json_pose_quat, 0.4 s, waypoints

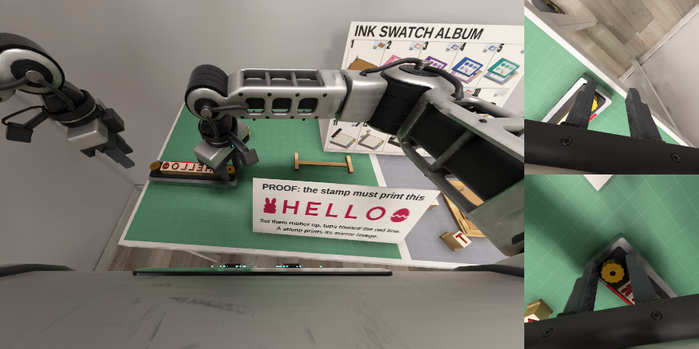R 344 79 49, 0 0 -100, -83 56 0, 34. L 363 327 80, 0 0 -100, 90 44 0, 36. Base. Head 0 59. Camera 108 0 418, 52 0 -86, 0 -100 0
{"right": {"position": [0.344, 0.079, 0.049], "rotation": [0.001, 0.469, -0.883, -0.001], "gripper": 0.034}, "left": {"position": [0.363, 0.327, 0.080], "rotation": [0.000, 0.527, 0.850, -0.003], "gripper": 0.036}, "base": [0.000, 0.000, 0.000], "head": [0.001, 1.029]}

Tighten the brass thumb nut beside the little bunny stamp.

{"right": {"position": [0.346, 0.077, 0.049], "rotation": [0.002, 0.685, -0.728, 0.000]}}
